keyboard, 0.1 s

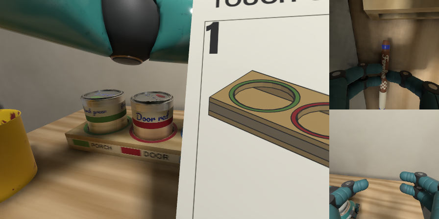R 421 -152 117, 4 34 94, 100 -1 -4, 52, tips 0 -35 133, 12 34 134, -12 34 134. L 247 201 162, 0 100 0, 30 0 96, 5, tips 0 11 128, 12 -11 130, -12 -11 130. Base. Head 28 22. Camera 214, 0 37 93, 100 0 0

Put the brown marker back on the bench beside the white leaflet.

L> d1 f4 w1 x5
